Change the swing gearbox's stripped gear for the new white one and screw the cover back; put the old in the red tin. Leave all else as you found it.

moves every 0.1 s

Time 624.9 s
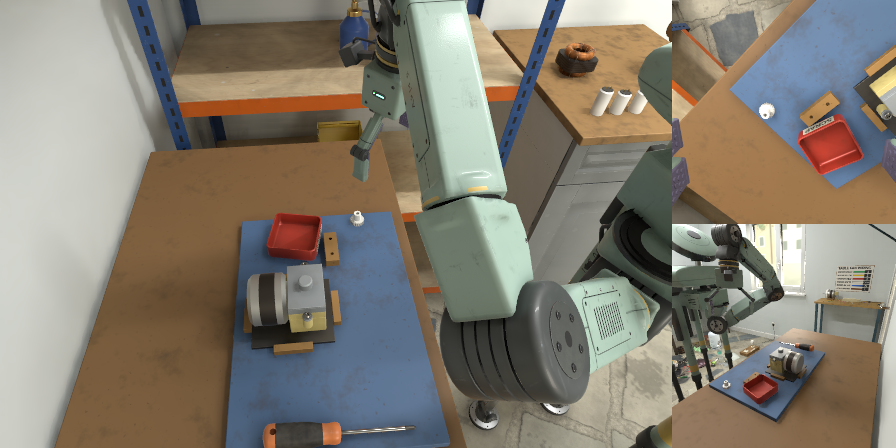C547 R522593374499599512437508422120e541582294

hold
R500497500
R500491500e500491500
R500482500e500482500
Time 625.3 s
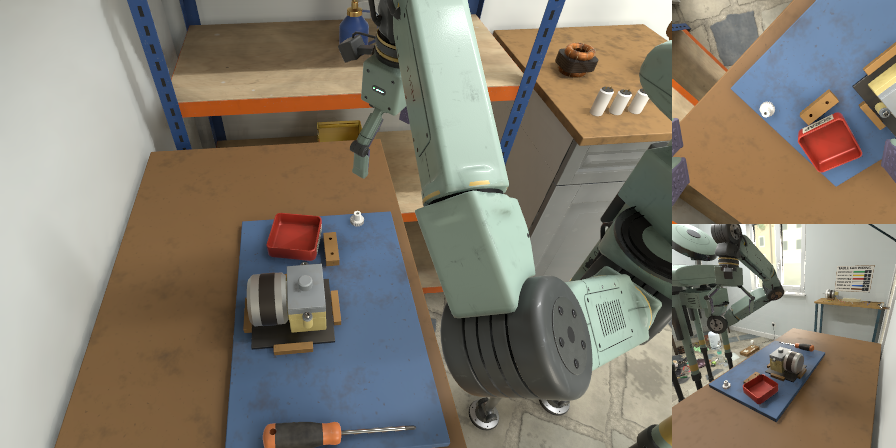C547 R522590374499599512437508422120e541581294

R500476500e500476500
R500474500e500476501
R500476500e500477501
R500480500e500479500
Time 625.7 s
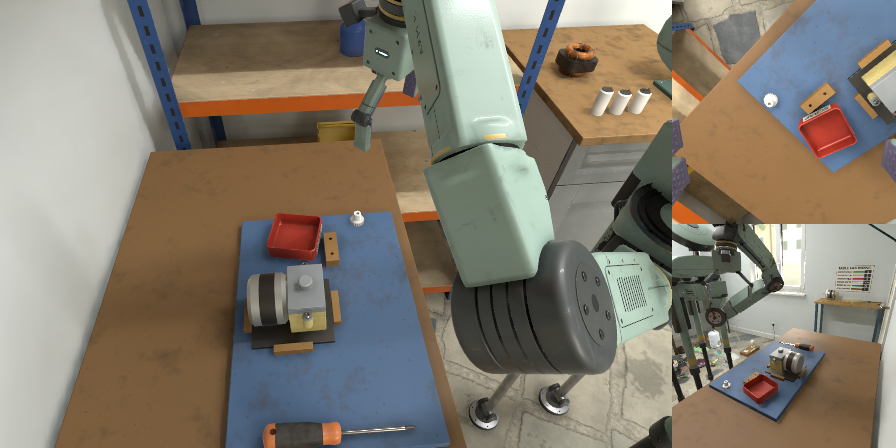C547 R522579374499599512437508422120e541570294

R500488500e500484498
R500496500
hold
hold
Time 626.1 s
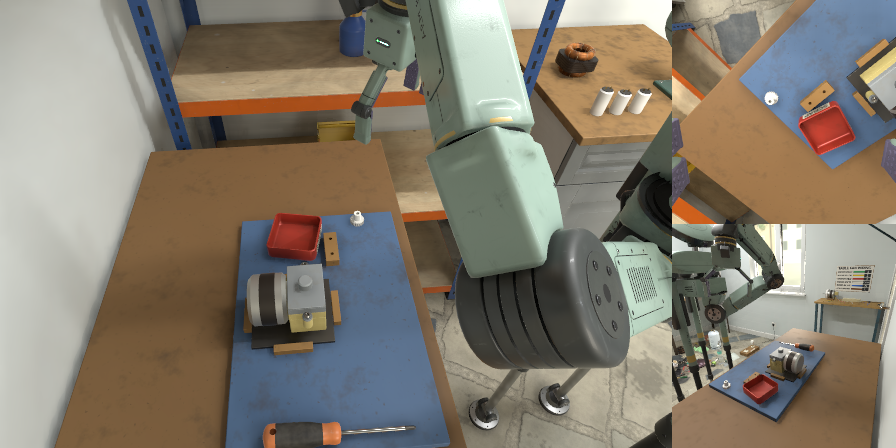C547 R522578374499599512437508422120e541566294

hold
hold
R493508483498517499460e499510491
R486518466497534498460e506512480
R481524455497544496460e516507473
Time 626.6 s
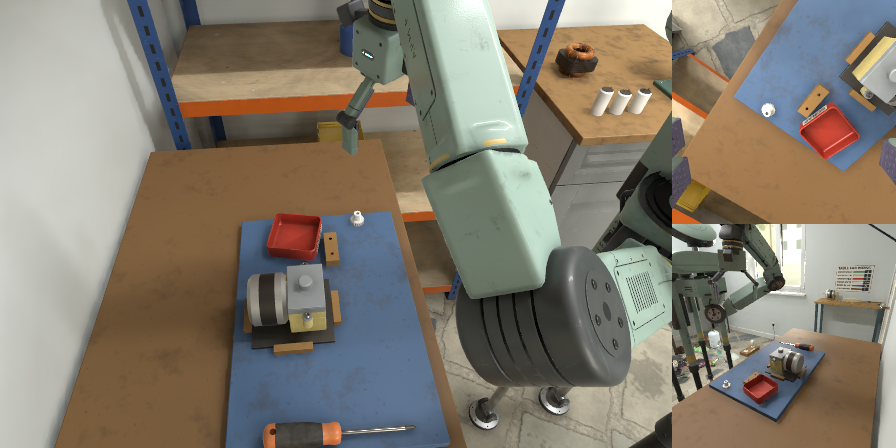C547 R519581367503600509420507440115e542569289

R481525452497547495460e521500474
R481526451499549495460e522497477
R481526452500549494460e521495481
R481525452501548493460e518494487
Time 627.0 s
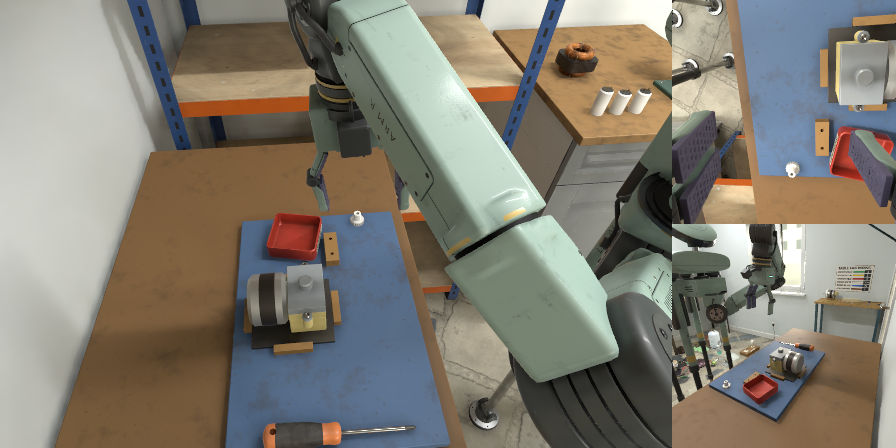C547 R510593346515599501401514507081e550569279

R481524454503547492462e514494491
R480526452505548491500e511495494
R480527451506549490500e508494497
R480529451507549489500e504495500
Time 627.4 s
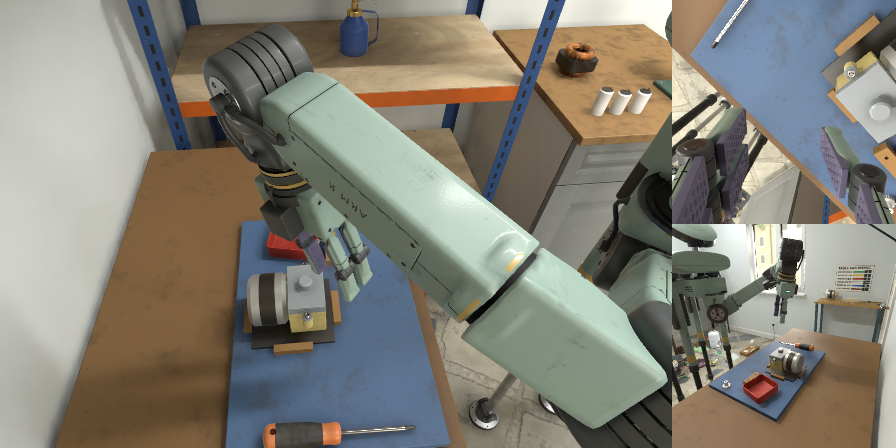C547 R502604326527596493432523570045e555567276

R480529452508547489500e499497503
R481528455508540490500e496503502
R483527460506530492500e494509499
R487524470503517496500e495510497
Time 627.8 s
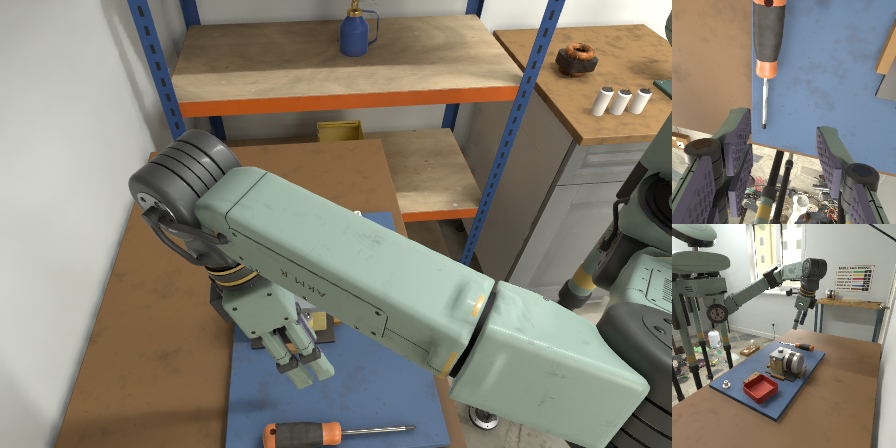C547 R494616306536592487486520597043e553569276

R492518482
R496510492
R498503498
hold
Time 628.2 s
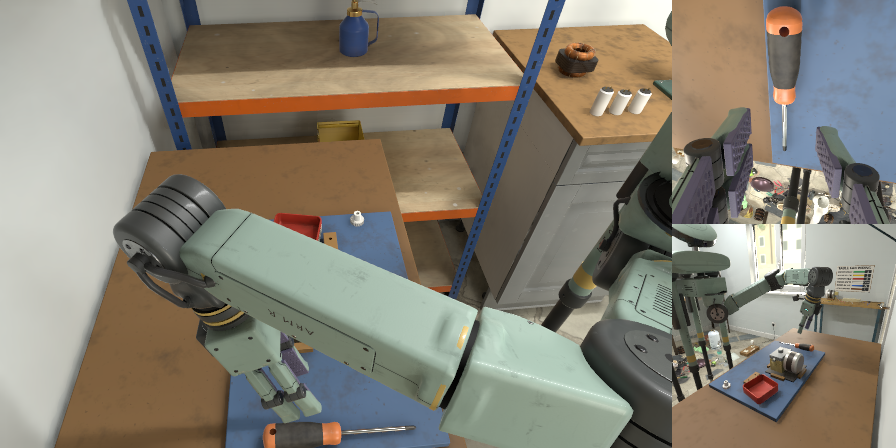C547 R492621301536592485491519598043e553571275

hold
R500519497
R500539493
R501544491
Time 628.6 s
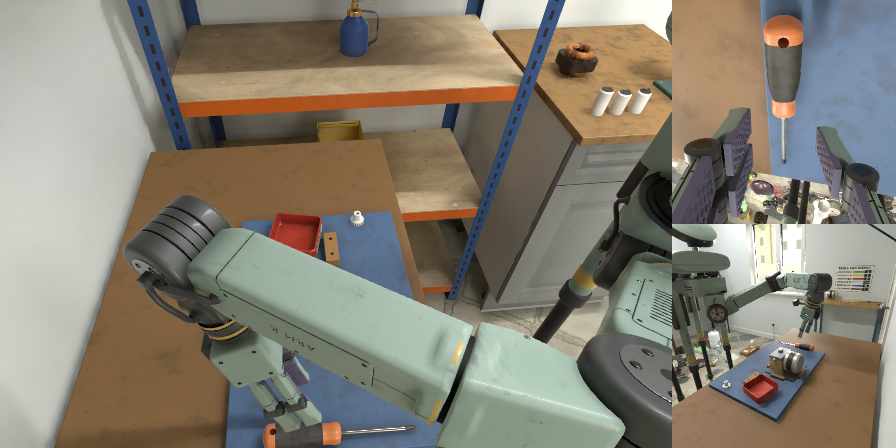C547 R492629300536592485491519598043e553575273

R501538492
R501533494
R500529495
R500519496
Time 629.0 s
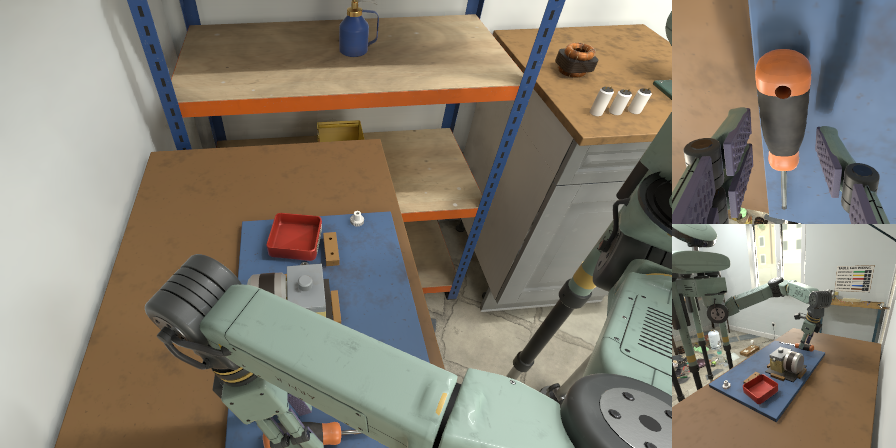C547 R492644297536592485491519598044e552582270

R500509498
R500503499
R500501500
hold
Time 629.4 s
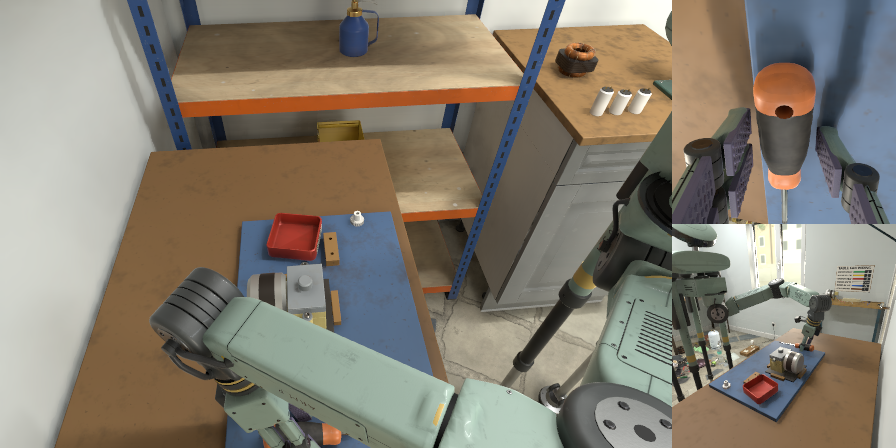C547 R492647296536592485491519598043e553584269

R500500500500500500477
hold
hold
hold
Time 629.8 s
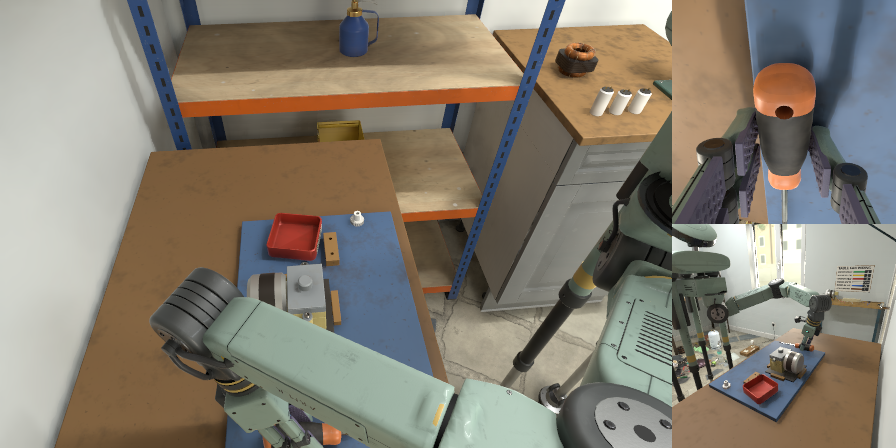C547 R492647296536592485491519598031e553584269

hold
hold
hold
hold
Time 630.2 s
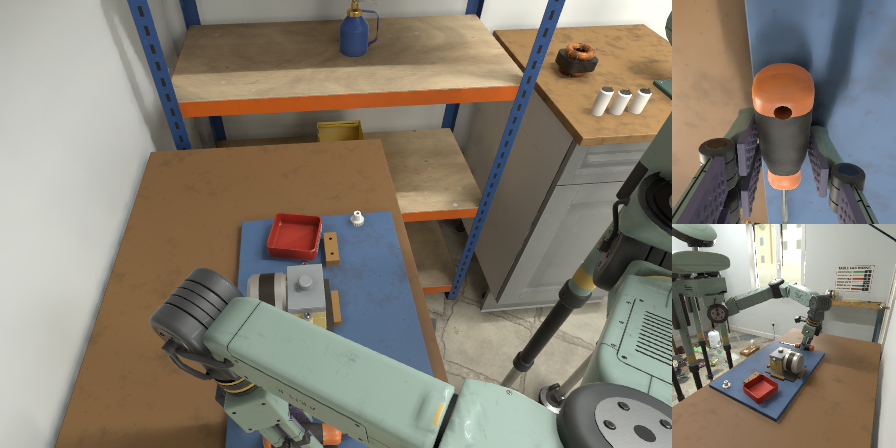C547 R492647296536592485491519598031e553584269

R500498500
R500492500
R500483500e502489503
R500475500e502485505
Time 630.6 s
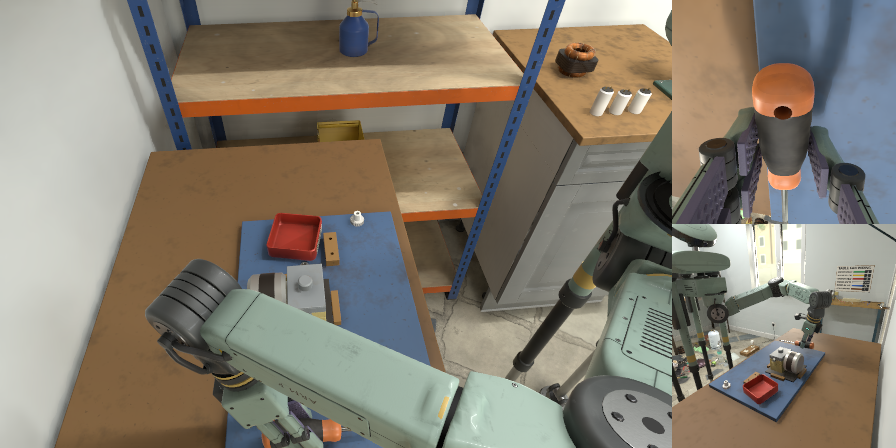C547 R492642296535592485491519598031e553582270

R500471500
R500481500
R500494500
hold
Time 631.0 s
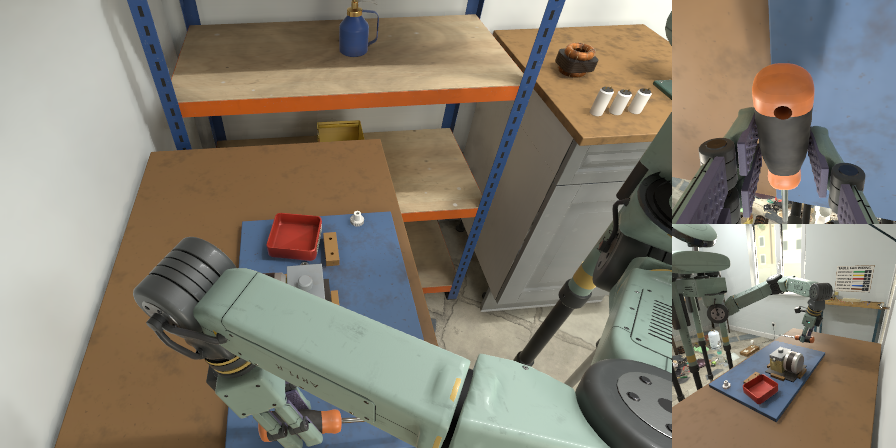C547 R492636296535592485491519598031e554578271

hold
R496493496494487505500
R492487491487473511500
R492483489484466515500
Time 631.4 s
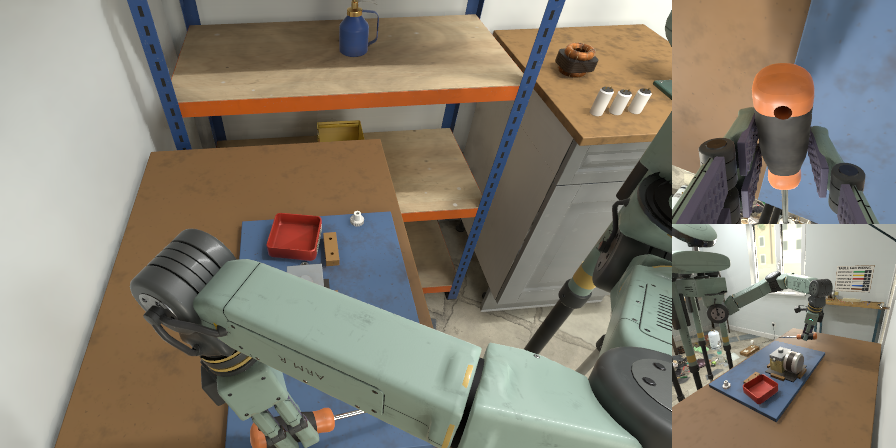C547 R490632294530594482464529589031e555574272

R495482490485464516500
R498482492486462518500e516486497
R501483495487461518500e515498491
R504484498488461519500e514501490
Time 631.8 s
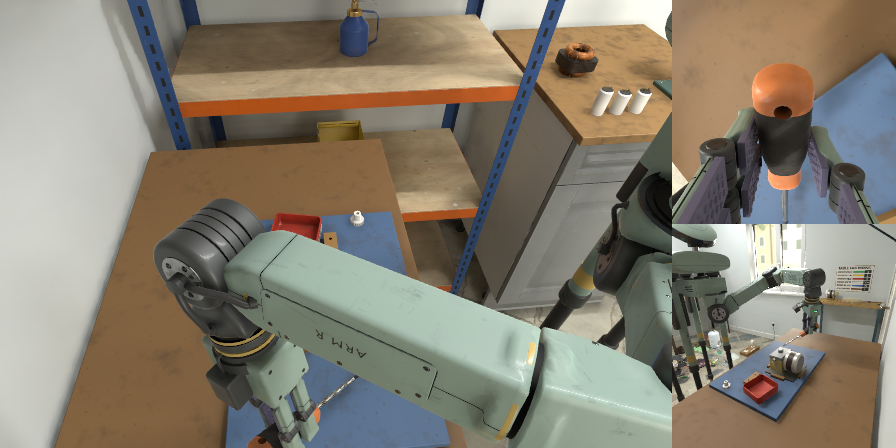C547 R489624291516596476416526547031e562569270

R506486501489461519500e514500491
R507489505491461519500e513499493
R506494507493466518500e509502493
R500501508495478512500e501504497
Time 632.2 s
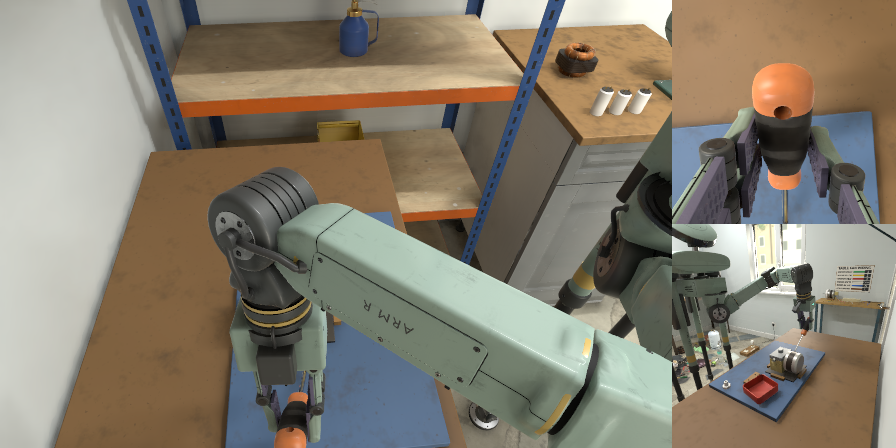C547 R492621293504595469400502496031e567569267

R495508509498490505500
R494511511500497501500
R497507512
R499500513502500500500
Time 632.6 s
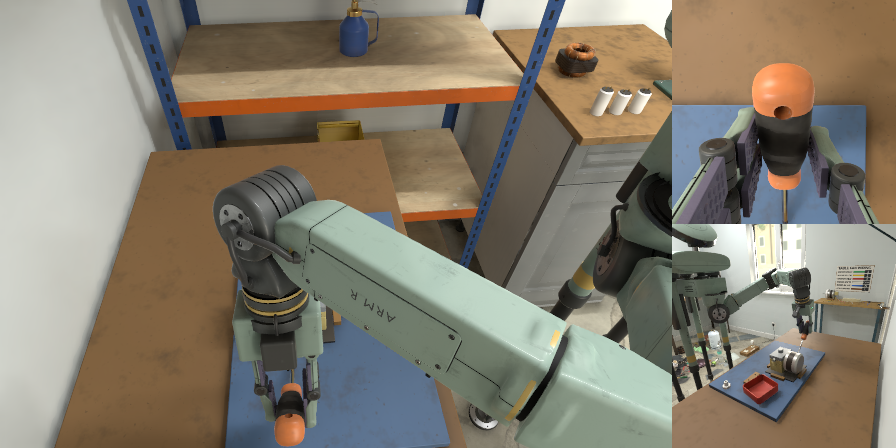C547 R490624298503595468400500491031e564570268

R499495514503500501500
R498490515505500501500
R498486517508500501500
R498485517509500501500
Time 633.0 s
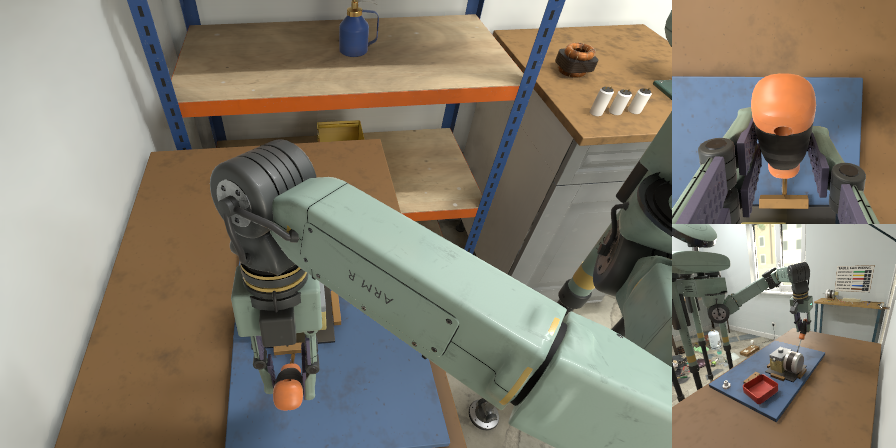C547 R489619304502597476400500490031e563570269

R498486518509500501500
R498487519508500501500
R498488519508500501500
R498489520509500501500
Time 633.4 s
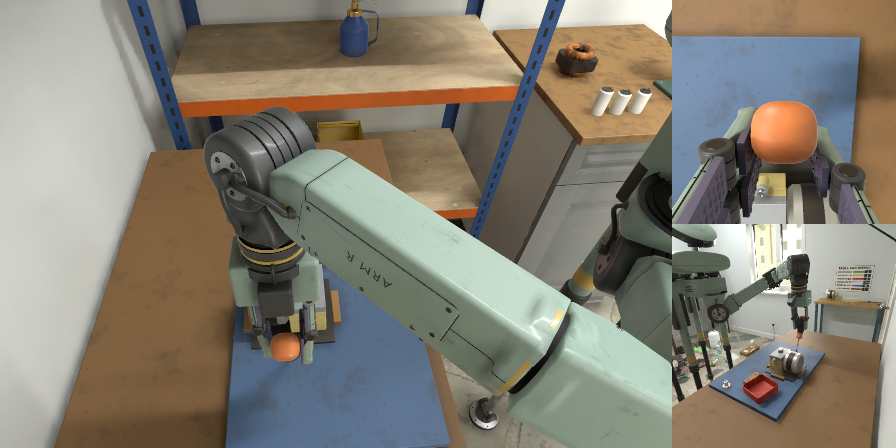C547 R489614312501599488400500490031e561570270

R498491520509500500500
R497494522508500500500
R497496523507500501500
R498498522506500501500
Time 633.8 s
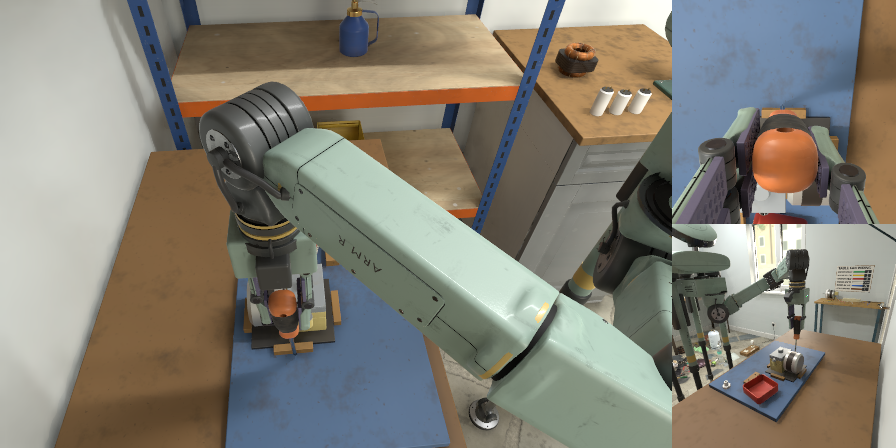C547 R488611322500600498400500490032e559571271

R498501520
R498502516
R498503511
hold
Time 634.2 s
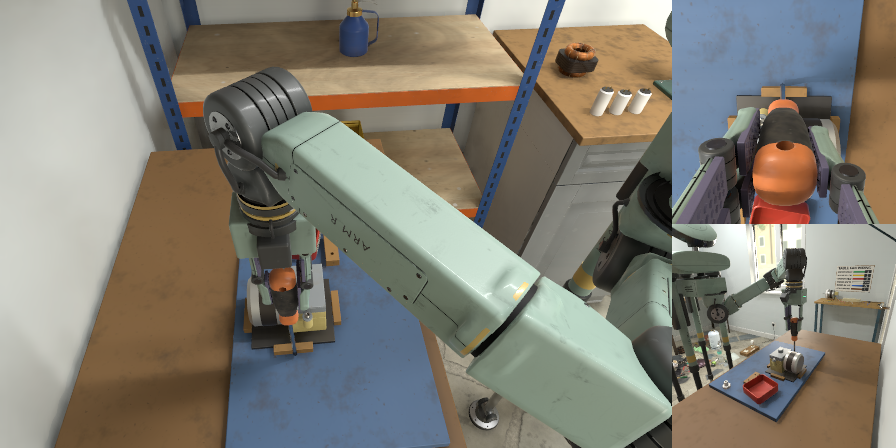C547 R487611327500600499400500490031e556570273

hold
R500503500
hold
R500501499501501500500
R500494496501507500500
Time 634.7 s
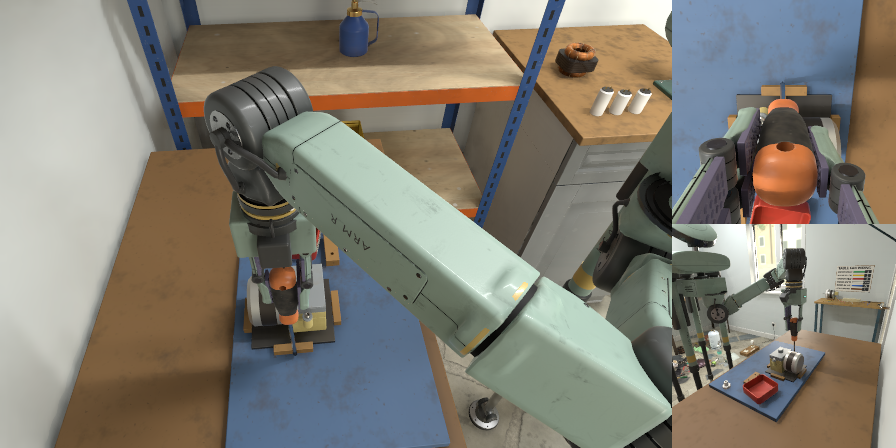C547 R487611327500600499400500492031e556570273

R501484494501515500500
R502476495500531500500
R503475498500545500500
R502475499500552500500
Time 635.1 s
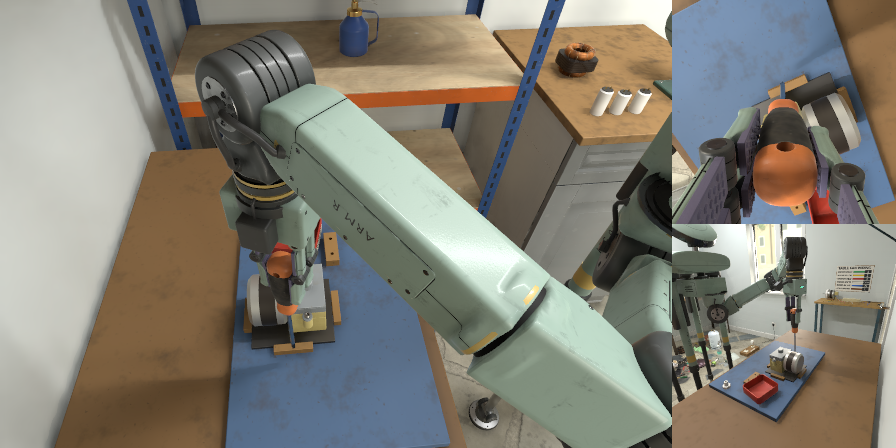C547 R488601326500600501409499542031e555572273

R502474498499553500500
R502474498499553500500
R502476499500553500500e496492508
R504482504500553500500e501487507
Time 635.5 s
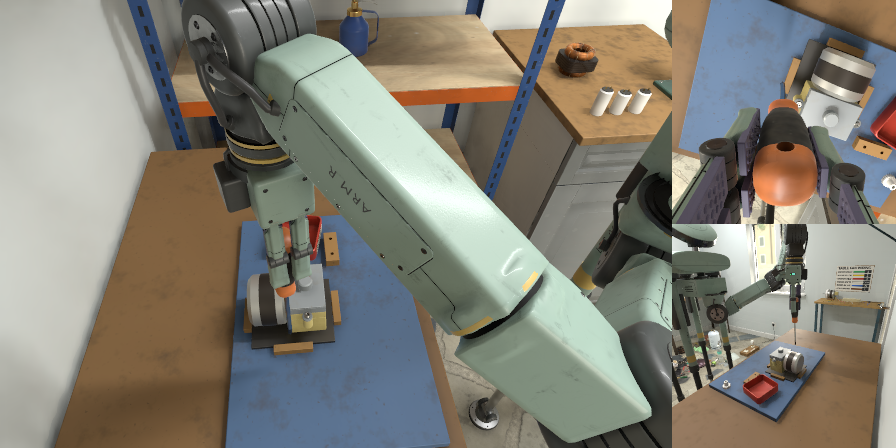C547 R489590325500600501466499594031e552572276

R508489510499552500500e502489505
R510495515499550500500e500495503
R510498516500545500500e499498502
R509500513500535500500e498500502
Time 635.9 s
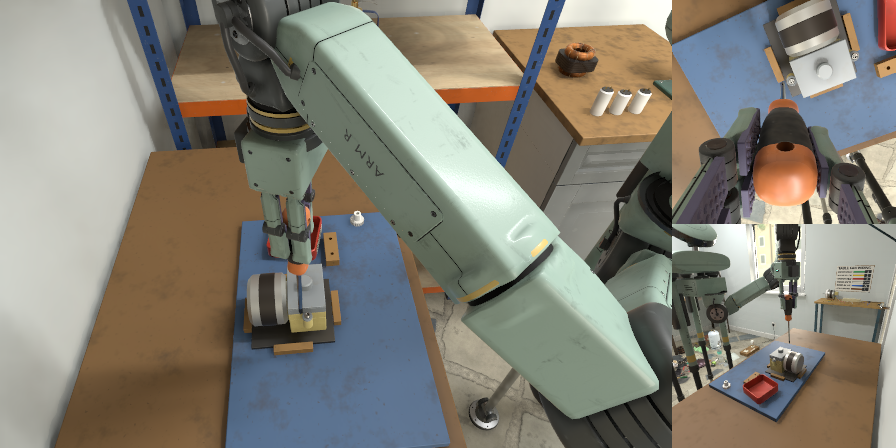C547 R493588331500600500535500594031e552569277

R505500508500522500500e498501501
R502500504500511500500e499501501
hold
hold
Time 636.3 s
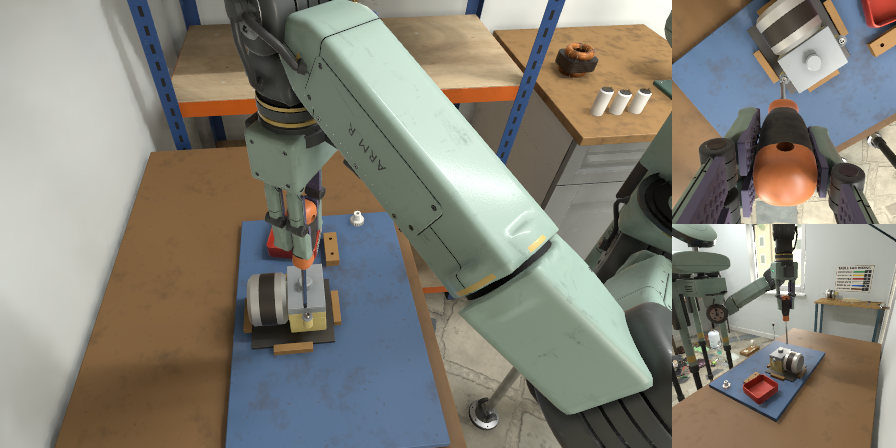C547 R494588333500600500549500587031e552569278

hold
R501506501
R502513502
R501513501
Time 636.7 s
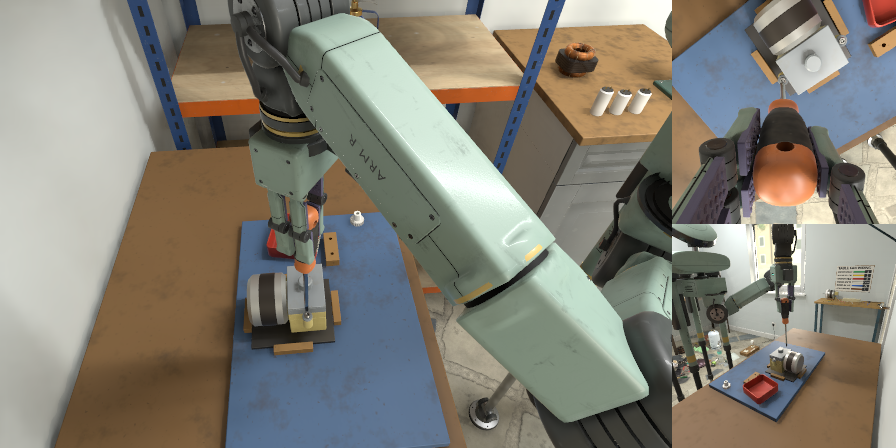C547 R494592333500600500548501587031e552570277

R500509500
R500507500
R500507500500497500500
R500505501500476500500
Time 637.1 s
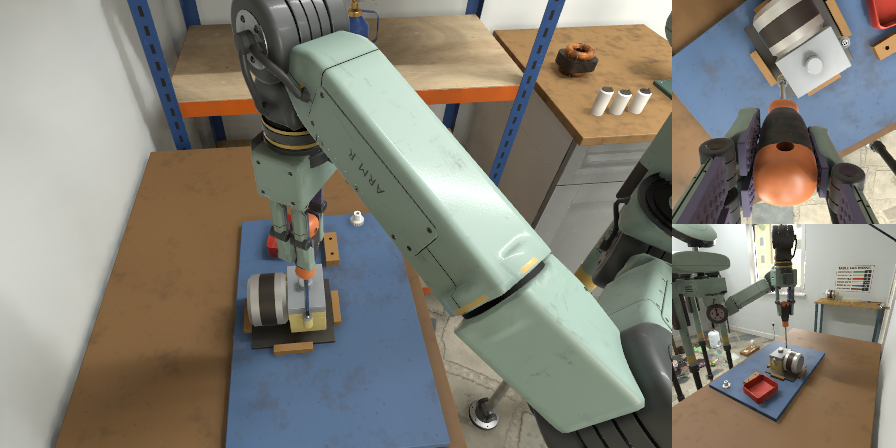C547 R494594333500600500543500590031e552572276

R500503503500453500500
R499503503500443499500e513478504
R498503503500441499500
R498502502501440500500e505490503
